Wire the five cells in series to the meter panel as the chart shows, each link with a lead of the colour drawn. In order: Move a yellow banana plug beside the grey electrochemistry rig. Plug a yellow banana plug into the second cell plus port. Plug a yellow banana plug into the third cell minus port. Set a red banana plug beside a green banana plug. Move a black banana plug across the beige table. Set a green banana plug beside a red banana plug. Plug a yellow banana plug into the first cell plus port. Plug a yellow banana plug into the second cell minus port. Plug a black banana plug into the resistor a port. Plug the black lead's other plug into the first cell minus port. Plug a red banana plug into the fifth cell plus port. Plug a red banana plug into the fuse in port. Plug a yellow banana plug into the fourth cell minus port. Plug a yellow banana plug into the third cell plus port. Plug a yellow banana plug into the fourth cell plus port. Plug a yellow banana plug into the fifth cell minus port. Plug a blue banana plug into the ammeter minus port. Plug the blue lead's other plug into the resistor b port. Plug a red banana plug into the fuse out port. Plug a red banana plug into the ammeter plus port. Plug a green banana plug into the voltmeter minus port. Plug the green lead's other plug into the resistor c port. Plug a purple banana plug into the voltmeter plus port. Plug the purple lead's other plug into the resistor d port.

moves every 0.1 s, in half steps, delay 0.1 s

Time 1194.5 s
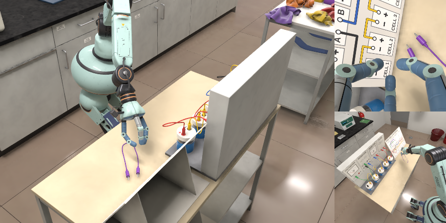C537 R477719481528569433469573561024t500479647i518510646m483510646e452628593

R490540459500502494500
R492528472
R498512487
hold
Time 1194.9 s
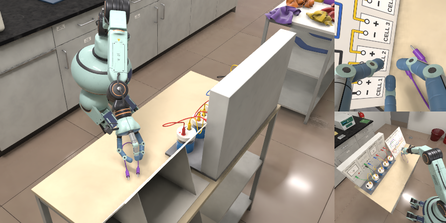C537 R475727474530568433472573562024t500479647i518510646m483510646e450636587

R503498499
hold
R500500500
hold
R500502500500504500500
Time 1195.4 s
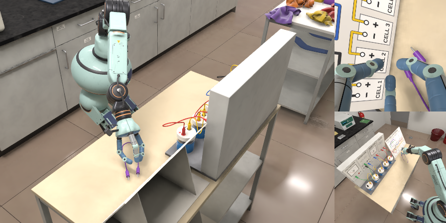C537 R475727473530568433472574562024t500479647i518510646m483510646e450636587

R503506499500508500500
R505508497500512500500
R507512498500516500500
R506514500500518500500
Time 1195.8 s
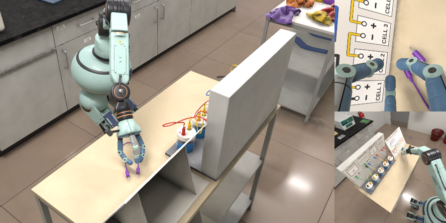C537 R475729473525568431476574563024t500479647i518510646m483510646e453636587

R506518502500520500500
R505518504500522500500
R505518506502520501500
R504516508502520501500
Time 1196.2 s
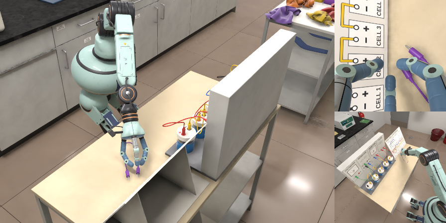C537 R476732474515568428486573567024t500479647i518510646m483510646e457638588

R502514507502518501500
R503512505500514500500
R501508504500510500500
hold
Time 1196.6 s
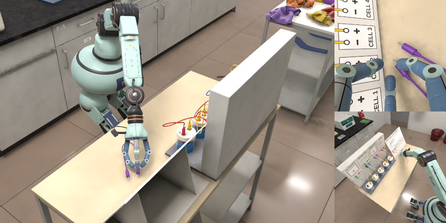C537 R476735475506569428495573569024t500479647i518510646m483510646e459639588

hold
hold
R503508503500502500500
R505516506
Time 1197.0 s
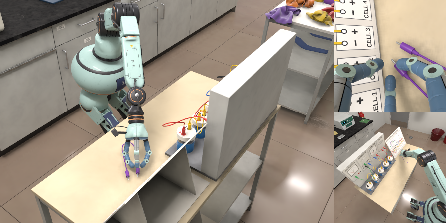C537 R476735475505569428495573569024t500479647i518510646m483510646e460639588

R503518505500502500500
R499516502
R499512502
R502510501
